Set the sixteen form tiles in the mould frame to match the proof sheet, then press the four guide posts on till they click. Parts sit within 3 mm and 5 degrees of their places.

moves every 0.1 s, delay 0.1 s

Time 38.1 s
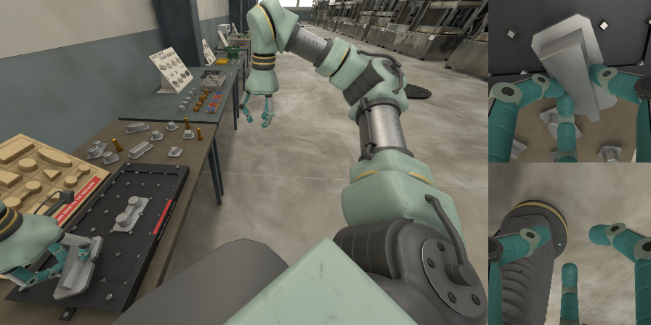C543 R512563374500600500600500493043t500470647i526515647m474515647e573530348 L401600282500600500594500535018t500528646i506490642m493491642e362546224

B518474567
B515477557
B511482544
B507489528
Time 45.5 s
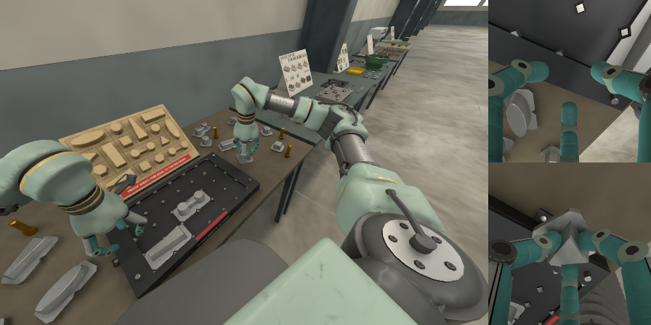C543 R500604376500600500573500432018t500483646i514508646m484509646e567557353 L422603297498600500596502529047t500532646i527484647m473484646e372547250

R464497457499539500500 L462499496501458500500
R464498457499540500500e467507505 L462499495501458500500
R464498457499540500500e464502505 L462499496501459500500
R465499458500539500500e464499504 L462499496501459500500
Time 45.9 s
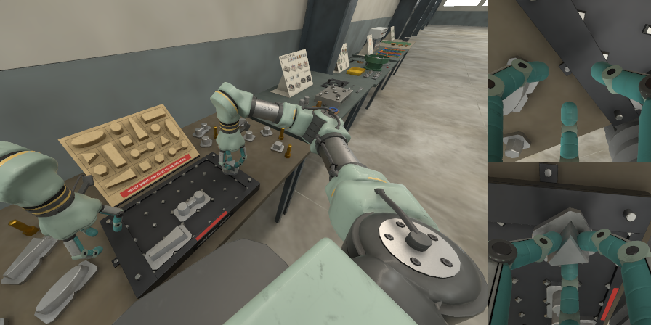C543 R487603361500600500533500405018t500483646i514508646m484509646e556561354 L408603296498600500568501573047t500532646i527484647m473484646e367550241

R467501460500537500500e463504502 L462499496501459500500
R470504464500533500500e465506500 L462498496501458500500
R478510473499525500500e474510499 L462499496501458500500
R487514483500516500500 L462500496500458500500
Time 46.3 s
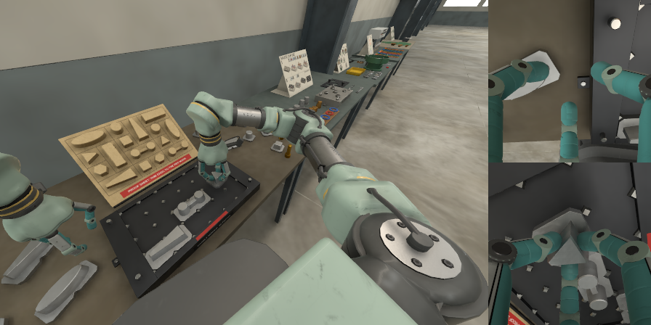C543 R475605347500600500489500401018t500483646i514508646m484509646e544562356 L394603295499600501522500598047t500532646i527484647m473484646e364553233

R495513492500508500500 L463499497500459500500
R499509497 L463498497500459500500
L464498497501459500500
L463498497501458500500
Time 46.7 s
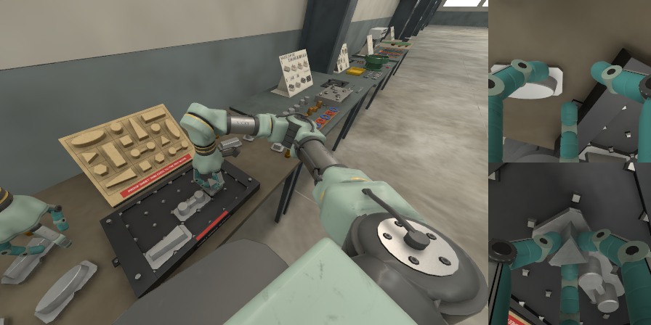C543 R472609344500600500479500402018t500483646i514508646m484509646e540565355 L380603294499600500470500596047t500532646i527484647m473484646e363554227

L463499496500458500500
L462499496500458500500
R501499499 L462500496500459500500
L463501497500459500500
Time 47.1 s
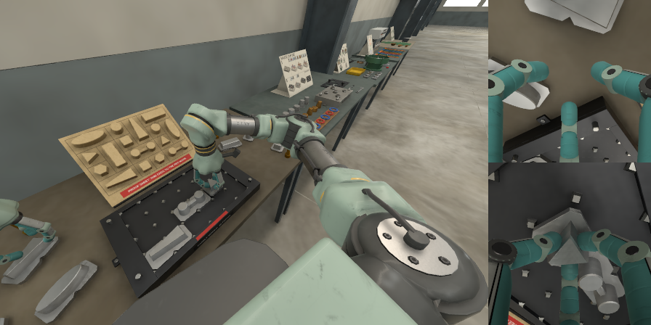C543 R472609344500600500479500402018t500483646i514508646m484509646e540565355 L366603293500600500426500567047t500532646i527484647m473484646e362556224

L466506497500462500500
L471513497500466500500e502516503
L479520498500476501500
L488522499500485501500
